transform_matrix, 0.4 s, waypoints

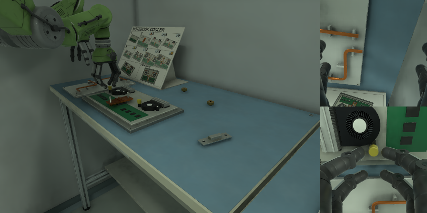R 456 68 43, 0 0 -100, -100 0 0, 21, tips 19 -19 147, 18 19 147, -18 17 146, -18 -17 146. L 460 317 108, 0 0 -100, -12 99 0, 126, tips 18 75 146, 18 -74 147, -18 -74 147, -18 74 146. Base. Camera 89 -707 283, 59 70 -39, 76 -65 -1
right matrix: 0.001 -1.000 0.000 0.456 -1.000 -0.001 0.000 0.068 0.000 0.000 -1.000 0.043; gripper: 0.021; thumb: 0.019 -0.019 0.147; index: 0.018 0.019 0.147; middle: -0.018 0.017 0.146; ring: -0.018 -0.017 0.146
left matrix: -0.992 -0.124 0.005 0.460 -0.124 0.992 0.000 0.317 -0.005 -0.001 -1.000 0.108; gripper: 0.126; thumb: 0.018 0.075 0.146; index: 0.018 -0.074 0.147; middle: -0.018 -0.074 0.147; ring: -0.018 0.074 0.146
base: 0.000 0.000 0.000

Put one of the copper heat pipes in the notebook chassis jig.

right matrix: 0.001 -1.000 0.000 0.456 -1.000 -0.001 0.000 0.065 0.000 0.000 -1.000 0.056; gripper: 0.022; middle: -0.018 0.019 0.147; ring: -0.018 -0.019 0.147
left matrix: -0.994 -0.106 0.004 0.475 -0.106 0.994 -0.002 0.304 -0.004 -0.002 -1.000 0.100; gripper: 0.108; thumb: 0.018 0.061 0.146; index: 0.018 -0.062 0.147; middle: -0.018 -0.062 0.147; ring: -0.018 0.061 0.147
